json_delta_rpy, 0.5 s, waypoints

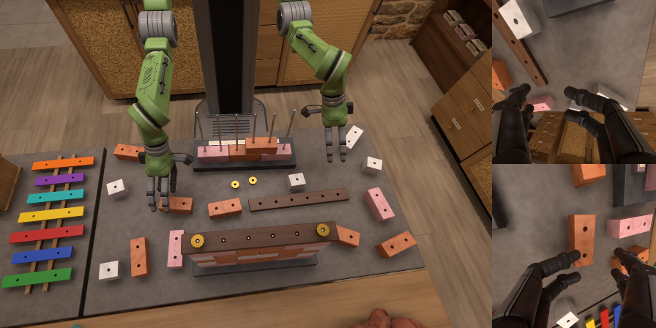R 684 -191 65, 34 -4 -94, 94 -9 34, 50, tips 19 3 141, 18 69 146, -18 69 147, -18 3 139. L 561 327 113, 25 28 -93, -95 23 -19, 51, tips 18 -7 138, 18 -74 146, -18 -74 147, -18 -7 134. Base. Camera 995 10 782, -48 5 -88, 5 100 2

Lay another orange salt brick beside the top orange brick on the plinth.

{"right": {"position": {"x": 0.2, "y": 0.1, "z": -23.0}, "thumb": {"thumb_x": 0.0, "thumb_y": 0.2, "thumb_z": 0.8}, "index": {"index_x": 0.0, "index_y": 0.2, "index_z": 0.1}, "middle": {"middle_x": 0.0, "middle_y": 0.1, "middle_z": -0.1}, "ring": {"ring_x": 0.0, "ring_y": -0.3, "ring_z": 0.2}}, "left": {"position": {"x": 0.1, "y": 0.1, "z": -0.1}, "thumb": {"thumb_x": 0.0, "thumb_y": 0.4, "thumb_z": 0.6}, "index": {"index_x": 0.0, "index_y": -0.6, "index_z": -0.3}, "middle": {"middle_x": 0.0, "middle_y": -0.6, "middle_z": 0.2}, "ring": {"ring_x": 0.0, "ring_y": 0.1, "ring_z": 0.0}}, "base": {"forward": -0.1, "left": 0.1, "turn_left": 0.0}}
